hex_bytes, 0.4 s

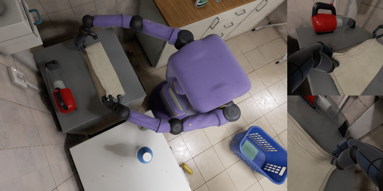R -302 953 588, 3 100 -3, -84 1 -54, 0, tips 16 33 105, 26 45 107, 7 45 107. L -104 943 250, 2 67 74, 96 -21 17, 0, tips 19 -40 103, 26 -51 106, 7 -52 106. Camera 990, 11 96 27, 99 -12 0

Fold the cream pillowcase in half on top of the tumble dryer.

7FF7FF800800800800FFF800800800800800800800800800801800801800800800FFF800800800800800800800800800
